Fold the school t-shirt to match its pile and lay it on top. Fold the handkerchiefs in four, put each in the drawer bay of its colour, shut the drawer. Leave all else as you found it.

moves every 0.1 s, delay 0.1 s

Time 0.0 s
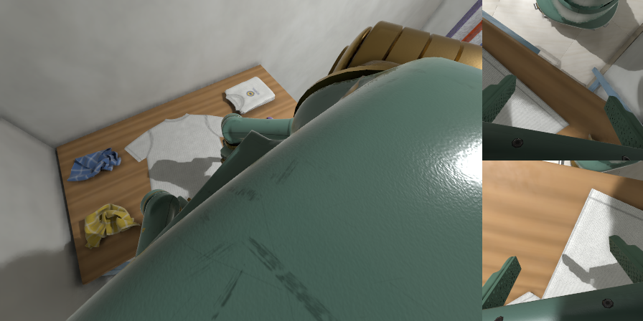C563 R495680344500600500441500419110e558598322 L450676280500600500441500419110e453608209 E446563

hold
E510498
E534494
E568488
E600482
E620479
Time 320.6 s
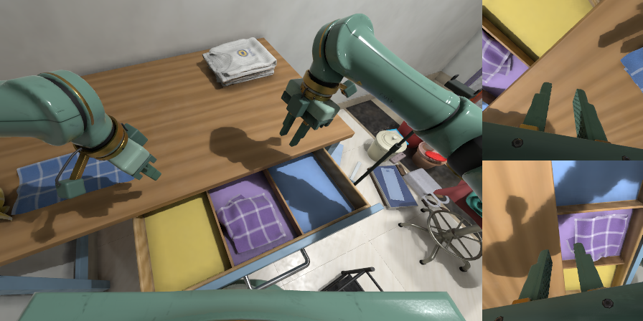C557 R530595329478597487554501416028e598563294 L449596305509599514414500552028e376532275 E500557

R519502518503490497500 L484502509501482501500
R519502518503490497500 L485502509501482501500
R520502518503490497500 L486502508500482500500
R520502518503490497500 L485502509500482500500
R520503518503490497500 L485503509501482500500
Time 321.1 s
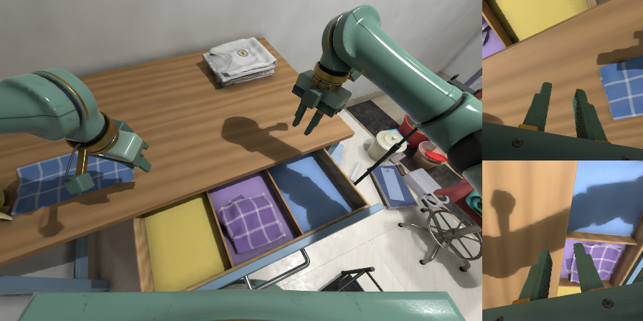C557 R541596339485598489569502427028e598562294 L441597309504599517402500521028e374532271 E500557

R519503519504490496500 L485503508501483500500
R520503519504489496500 L485503507500483500500
R519502519503490497500 L485502507500482500500
R519502518503490497500 L485502508501482500500
R518501518503491497500e493504503 L486502508501483500500
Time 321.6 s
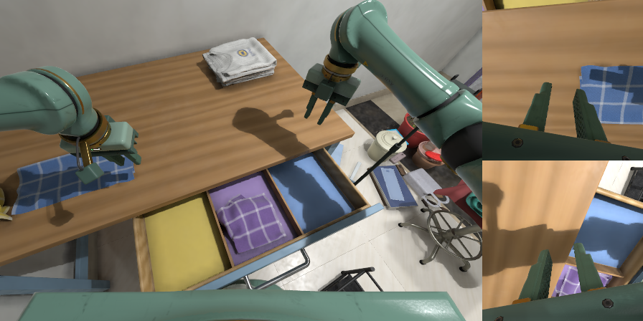C557 R551598349493599491581501442028e595562296 L433599314498598518401500488028e372533269 E500557

R517501516503492497500e492505503 L487502506500485500500
R514502514503492498500 L488502506500487500500
R511501511502493498500 L490501505500489501500
R509501508501496498500 L492501503500492501500
R505500505501498499500 L496500501501496500500
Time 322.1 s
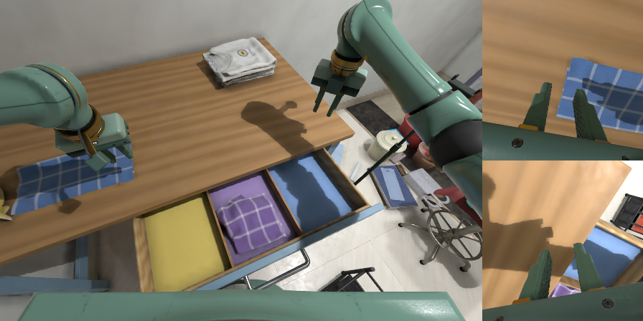C557 R559599357498600494589500455028e592563297 L427600317493598517407500464028e372533268 E500557

hold
R500499499 L500500499500500500500
hold
hold
L501499500
B500500501
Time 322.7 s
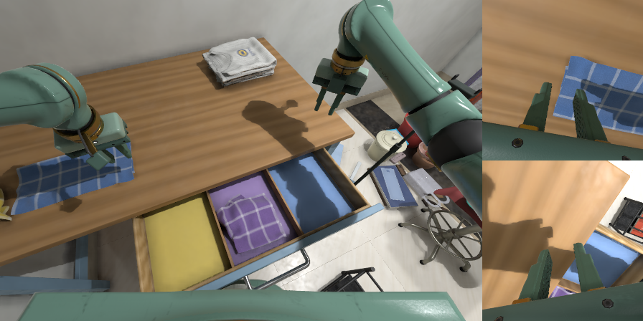C557 R559599358498600495590499455028e591563297 L426600317493598517408500462028e372533267 E500557

L502499501 B500500502
L503500502500501500500 B500500504
L504500502 B500500505
L505499502500501500500 B500500506
L506499503500502500500 B500500507
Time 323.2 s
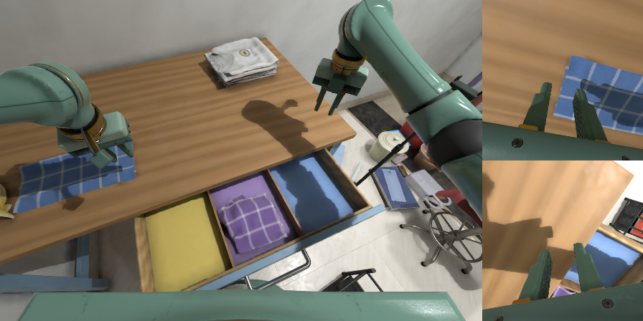C557 R559599358498600495590499455028e591563297 L427600318493598517407500463028e372533269 E500557

L507499504 B501500508
L507500503500502500500 B501501509
L508500504500502500500 B500501510
L509500504501502500500 B500500511
L510499505501502500500 B500500513
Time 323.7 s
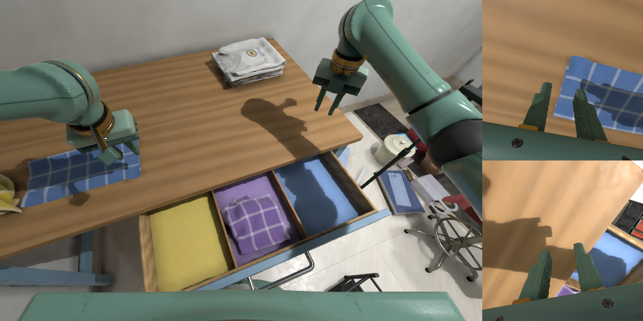C557 R559599358498600495590499455028e591563297 L431600320494598517406500466028e375532272 E500557

L511499506500503500500 B500500514
L511499506500503500500 B501500514
L513499505500503500500 B501501515
L513500506500503500500 B500501516
L513500506500503499500 B500500517
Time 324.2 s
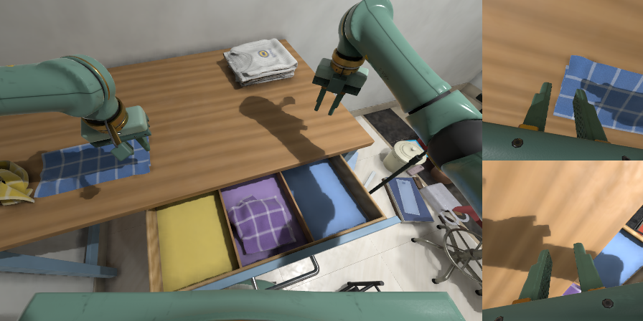C557 R559599358498600495590499455028e591563297 L437600323494598518405500470028e379532278 E500557

L515499505500504499500 B501500518
L516499506500504500500 B501501518
L516500507500504500500 B501501519
L517500506500504500500 B500500520
L518499506501504500500 B500500521
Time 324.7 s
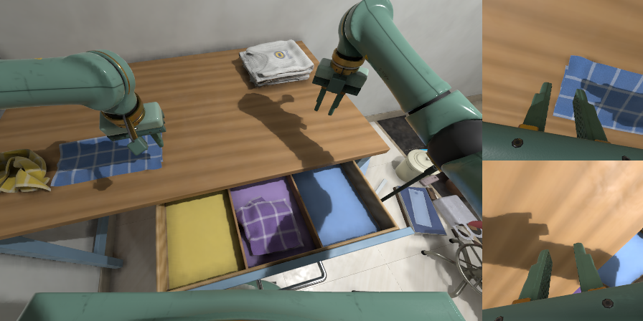C557 R559599358498600495590499455028e591563297 L445600327496598518403500477028e384532284 E500557

L519499506501504500500 B501501521
L518499507500504500500 B501501522
L519500506500505500500 B501500522
L520499505500505499500 B501500523
L521499505500504499500 B501501523
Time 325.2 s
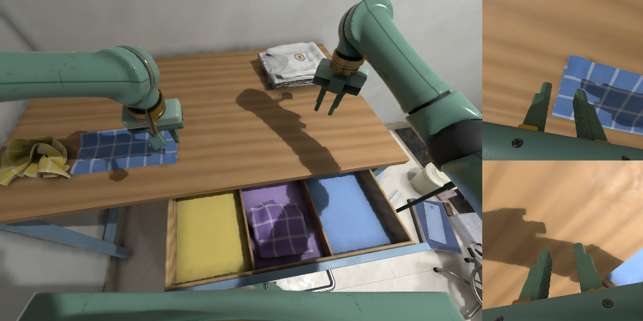C557 R559599358498600495590499455028e592563297 L455600331497598518401500485028e392532291 E500557

L521499506500504500500 B500501524
L521500505501505500500 B500501525
L522499504501505500500 B501501525
L522499505500505500500 B501500524
L522500505500505500500 B501500525
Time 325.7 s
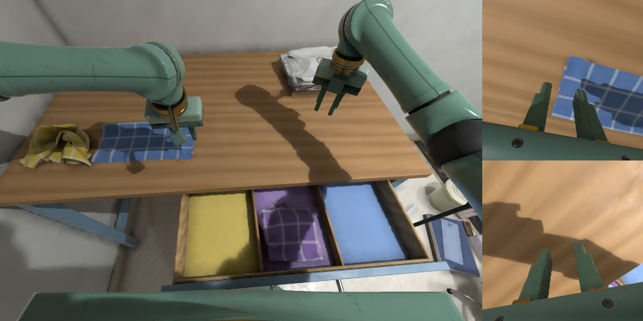C557 R559599358498600495590499455028e591563297 L466600334499598519400500493028e401533298 E500557

L523499503500505500500 B501501525
L523499503500505499500 B501501526
L523500503500505499500 B500501526
L523500502501505500500 B500501526
L523499501501505500500 B501500525
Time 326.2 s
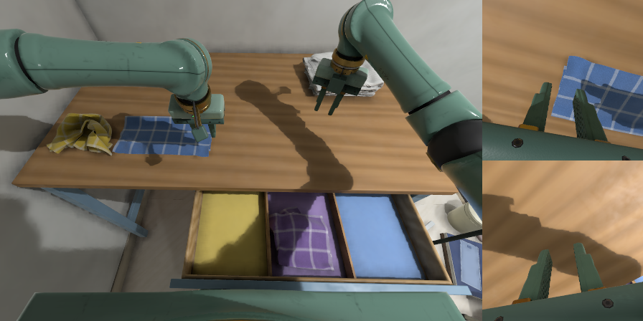C557 R559599358498600495590499455028e591563297 L478600336501598518400500502028e411533302 E500557

L523499502500505500500 B501500525
L523499502500505500500 B501501526
L523499500500505500500 B501501526
L523499500500505499500 B501501525
L523500500500505499500 B501501525
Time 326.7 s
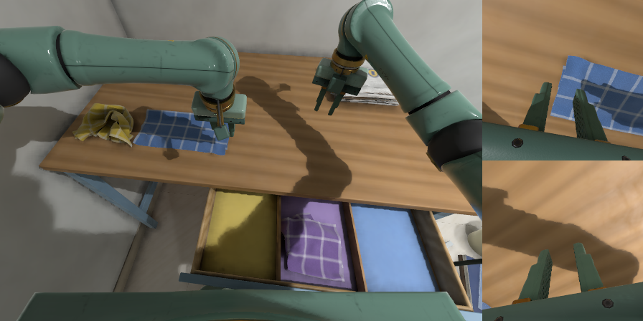C557 R559599358498600495590499455028e591563297 L490600337502598518401500512028e422534306 E500557

L522500499501505500500 B501500525
L522499499501505500500 B500500524
L522499499500505500500 B500501524
L521499498500505500500 B501501524
L521499498500505499500 B501501523
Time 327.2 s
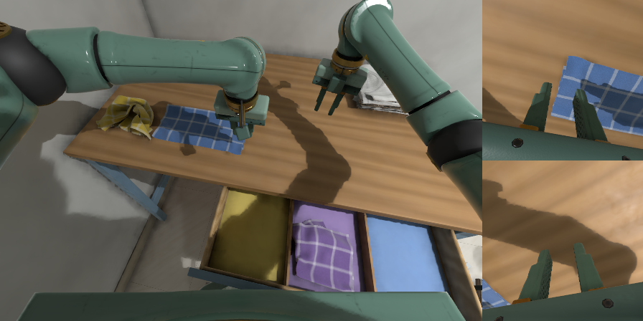C557 R559599358498600495590499455028e591563297 L502600337503598518402500521028e432535308 E500557

L521499498500504499500 B501500522
L520499497501504500500 B501500522
L519499496501504500500 B501501522
L518500497500504500500 B500501521
L518500497500504500500 B500500520
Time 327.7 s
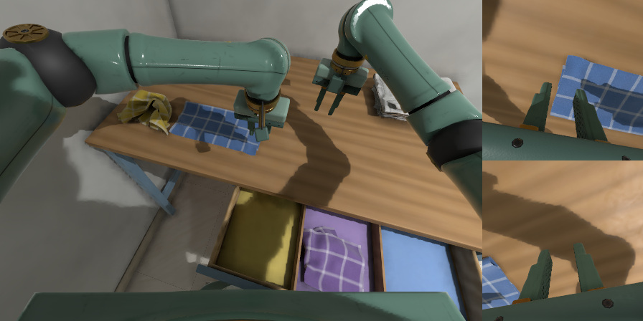C557 R559599358498600495590499455028e591563297 L513600336505598518404500528028e441536308 E500557

L518499496500504500500 B501500519
L518499496500504500500 B501501519
L515500497500504499500 B500501518
L514499496501503499500 B500500517
L515499496501503500500 B501500516
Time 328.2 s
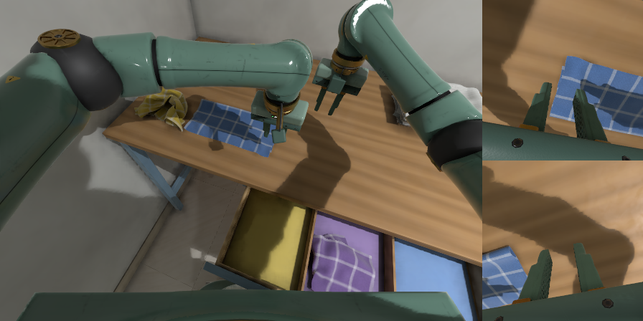C557 R559599357498600495590499455028e591563297 L522600335506598517406500535028e450537307 E500557

L515499496500503500500 B501501516
L513500497500503500500 B500501515
L511499496500503500500 B500500514
L511499496 B501500512
L510500497500502500500 B501500511
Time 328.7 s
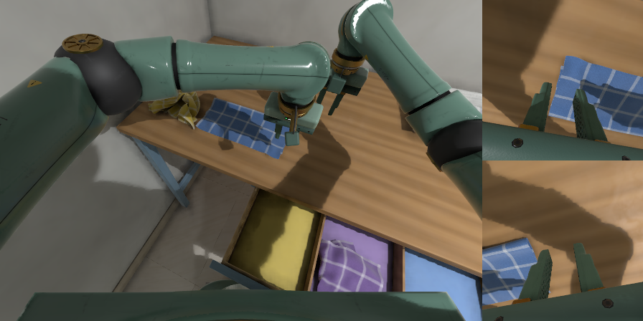C557 R559599358498600495590499455028e592563297 L530600333507598517409500540028e456538306 E500557

L508500498500502499500 B500500511
L508499497501502499500 B500500510
L508499496501502500500 B500501508
L507500497 B500501507
L505500498500501500500 B500500507
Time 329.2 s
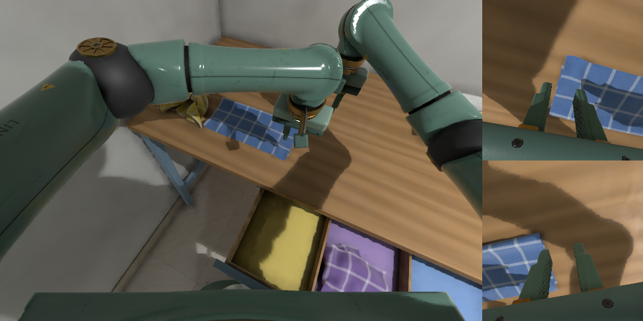C557 R559599358498600495590499455028e591563297 L534600332508598517410500544028e460538306 E500557

L504499498 B500500506
L504499498500501500500 B500500504
B500500503
L501499499
hold
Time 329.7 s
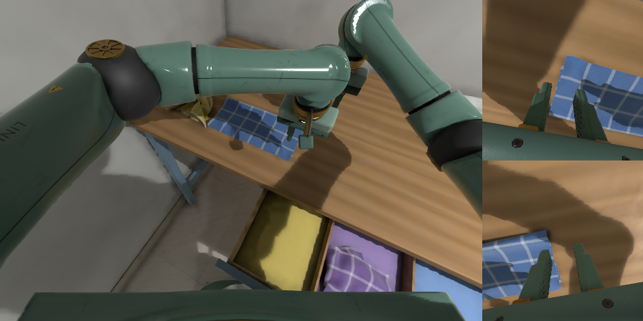C557 R559599358498600495590499455028e591563297 L537600331508598517411500545028e462539305 E500557

hold
hold
R494509501500500501504 L500509503500500501503
R488520502501501501500 L500519506
R485527504501501501500 L501525508500501502500
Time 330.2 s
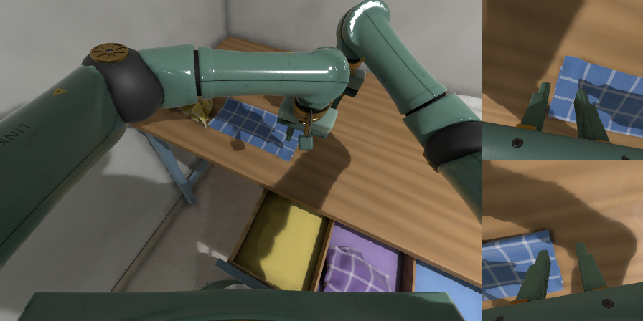C557 R558602358497600495589500455032e590564297 L537603332507598516411499545031e463539305 E500557

R483528504502501502500 L501526509501502502500
R484527503 L502525509501501502500
R486523502502500501500 L502522508501501502500
R491513501501500501503 L501513504
L500504501
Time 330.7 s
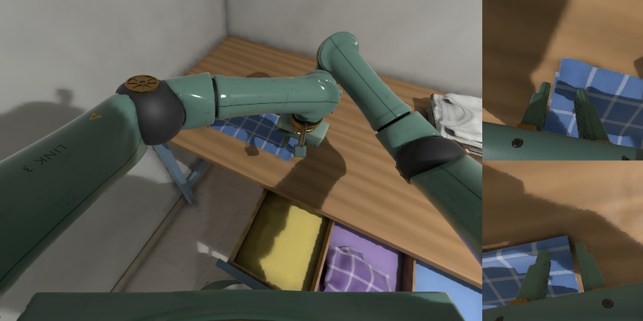C557 R550615360495600497589503454032e583572296 L537616337504599517412496547031e469548302 E500557

R499499500501500500496
hold
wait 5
R499499499
hold
hold
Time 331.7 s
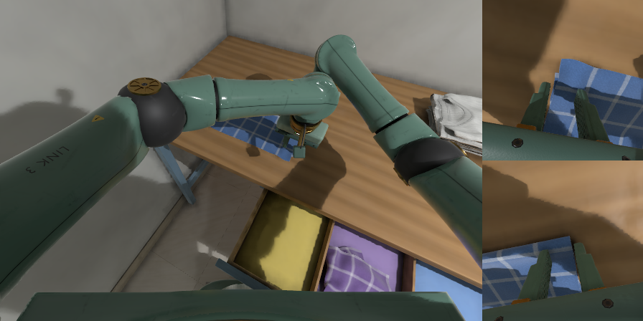C557 R549616360495600498589504454029e582573296 L537616337504598517412496547031e469549301 E500557

hold
R500504500 L499504499
R501508499 L498508498
R501509499 L498510498
R500507499 L499508498
R500505499 L500505499
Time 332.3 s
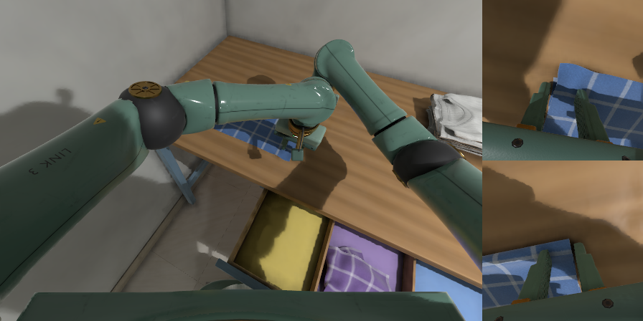C557 R550618360495600498589504454029e582574295 L537619336504598517412496547031e468550301 E500557

R500504499 L500503499
hold
hold
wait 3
L499500500
hold
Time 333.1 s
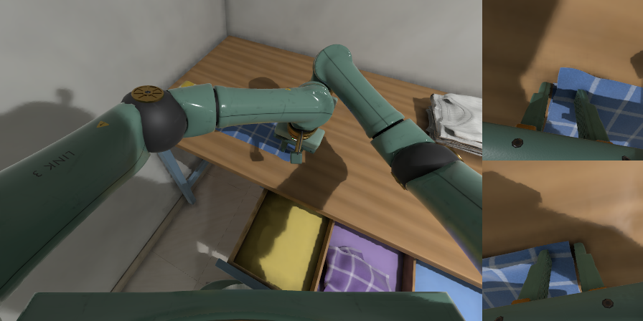C557 R550620360495600498589504454029e582575295 L537620336504598517412496547031e469551301 E500557

hold
hold
R500501499 L500500500
L500501501
R500501499
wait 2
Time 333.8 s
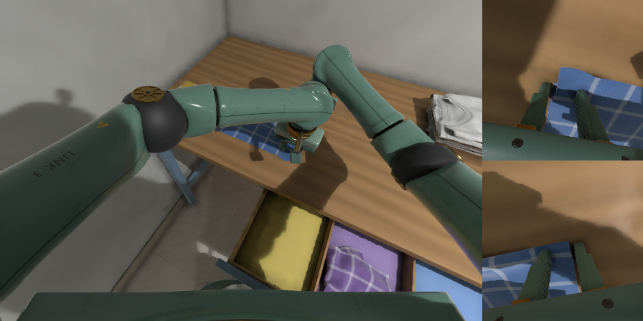C557 R550620360495600498589504454029e582575295 L537620337504598517412496547031e469552301 E500557

R500501500499500501497 L500501501500499500497
hold
R500502500500500500497 L500501500500500500497
hold
R500502500500500500497 L500501500500500500497
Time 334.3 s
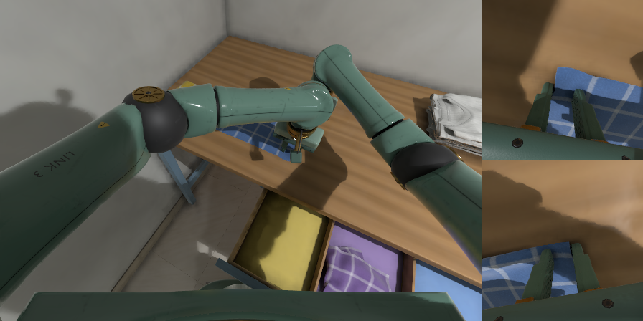C557 R550620360495600497589504454024e582575295 L537620337504598517412496546025e469552301 E500557

hold
R499502500500500500497 L500501500500500500497
hold
R500502499500500500497 L500501499500500499497
hold
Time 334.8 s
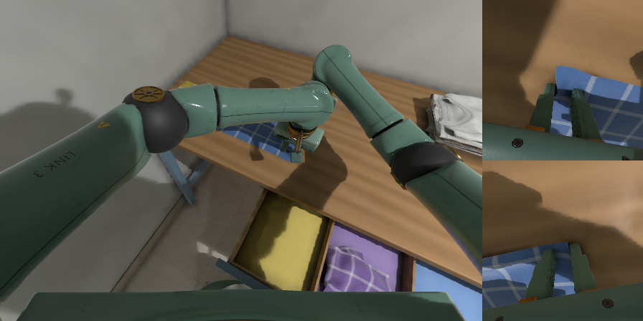C557 R549620360495600498589504454018e582575295 L537620337504598517412495546018e469551301 E500557

R501502499500500500497 L500501500500500500497
hold
R500502500500500500497 L501501499500500500497
hold
R500502499499500500497 L500501500500500500497
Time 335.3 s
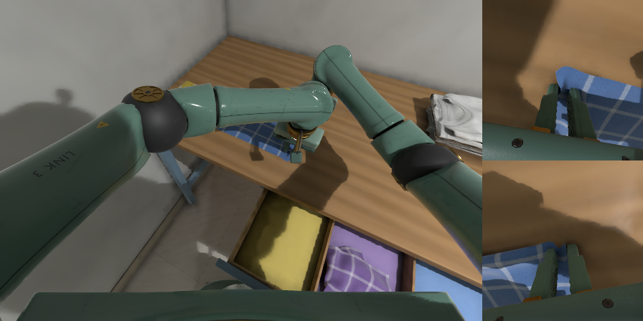C557 R549620360494600498589504454013e582575295 L537620337504598517411496546013e469551301 E500557

R501502499
R501502500500500500497 L500501500500500500497
hold
R501502499500500499497
hold
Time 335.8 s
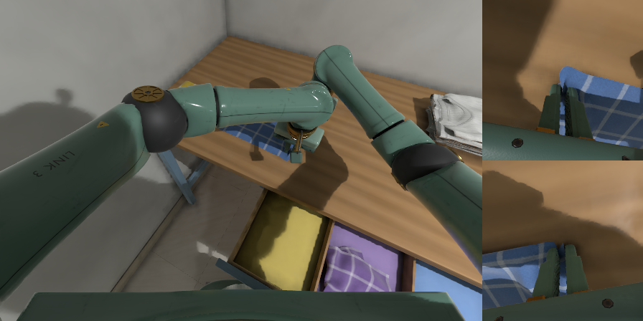C557 R549620360494600498589505454005e582575295 L537620337504598518411495546008e469551301 E500557

R501502499499500500497
hold
R500502500 L500501499499500500497
hold
hold
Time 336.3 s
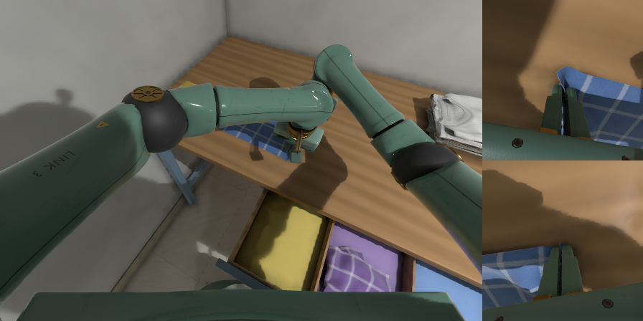C557 R550620360494600497589504454002e582575295 L537620337504598517411496546002e469551301 E500557

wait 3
R499496500 L499495500
R498490501 L497489501
R498485501 L496484501
R497485500 L497484500
R498490500 L499490501
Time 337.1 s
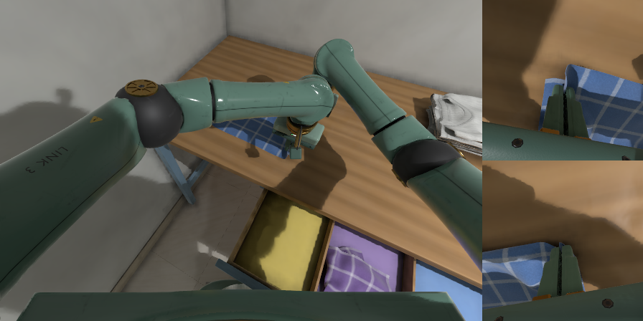C557 R549617360494600497589504454002e582573296 L536616337504599517411496546002e467549302 E500557

R499496500
L500500499
hold
hold
R501502499498500500500 L502503500498500501500
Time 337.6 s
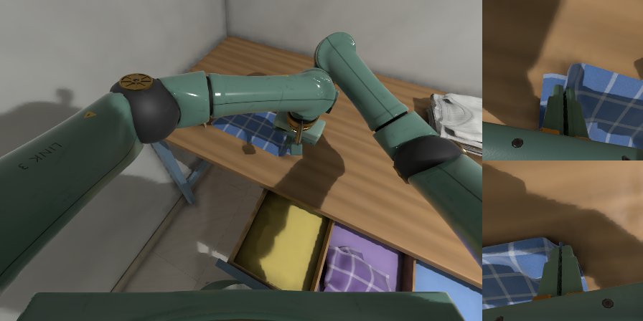C557 R548614360494600497589504454002e582572296 L535614337504599517411496546002e466548302 E500557

R502505498496500500500 L504507500495500501500
R502507498495500501500 L505509499494500502500
R502507498494500501500 L505508499494500502500
R502506498494500501500 L505507500494500501500e519510489
R502505499495500500500 L503507500495500501500e516515488
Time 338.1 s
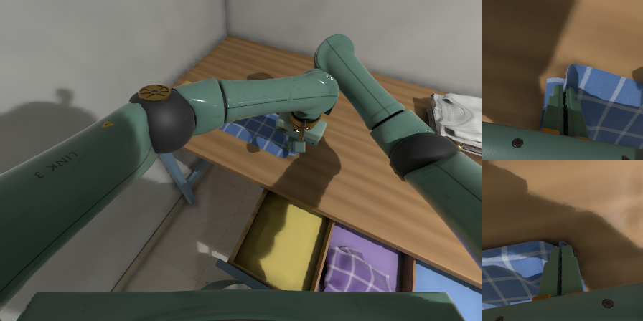C557 R549617359493599490589502454002e580571298 L537617337501600509412497547002e473550299 E500557

R501503499497500500500 L500506499497500501500e509511492
R500501499 Le503504497
hold
hold
L500499499500500500523
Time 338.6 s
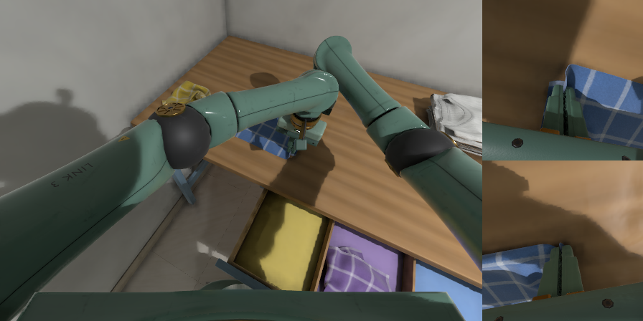C557 R550619359493599485589500454002e578570299 L538620337500600503412499547002e478554296 E500557

hold
hold
hold
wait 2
L501500497500500500494
L501501496
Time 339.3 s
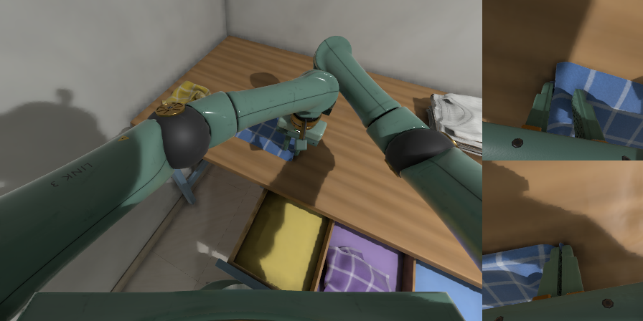C557 R550619359493599485589500454002e578570299 L538620337500600503412499547025e478554296 E500557

R501500499 L501501496
L501500497
R501499499 L500501498
R501499499 L500503498
hold
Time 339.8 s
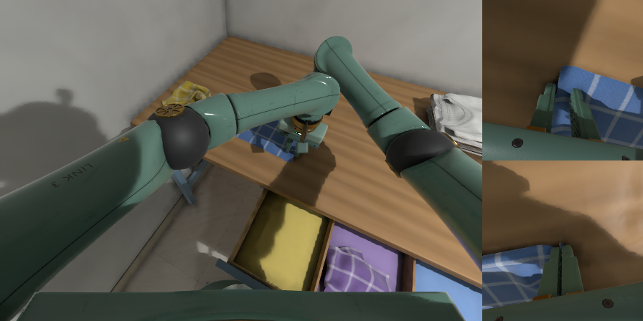C557 R550619359493599485589500454002e578570299 L538620335500600503412499547019e477555296 E500557

hold
hold
R500499500 L500501500500500500497
hold
L500501499500500500497
hold
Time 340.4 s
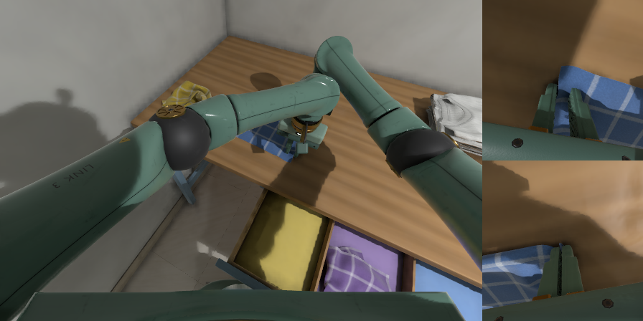C557 R550619359493599485589500454002e578570299 L538621336500600503412498547015e478555296 E500557

L500501500500500500497
hold
L500501499500500500497
hold
L500501499500500500497
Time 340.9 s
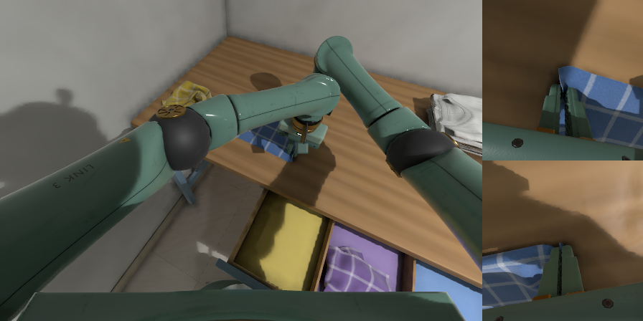C557 R550619359493599485589500454002e578570299 L538621335500600503412498547008e478555296 E500557

hold
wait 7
R500498500 L499499500
R500497500 L499496501
R500496499 L499494501
R499496499 L499493500
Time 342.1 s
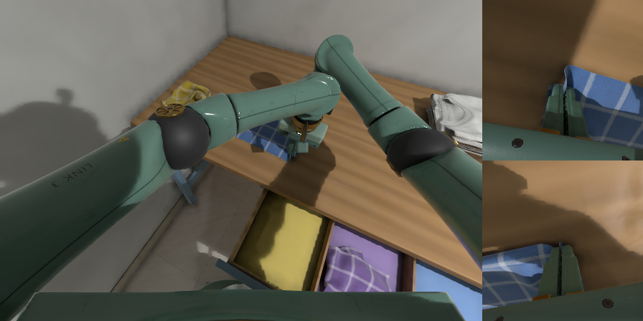C557 R550618359493599485589500454002e578570299 L538620336500600503412498547002e477555296 E500557

L499495499
hold
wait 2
R499499499 L499499500
R495499500500499500500 L496499500500499500500 B501500497
R490499500500498500500 L491500499500498500500 B502500492
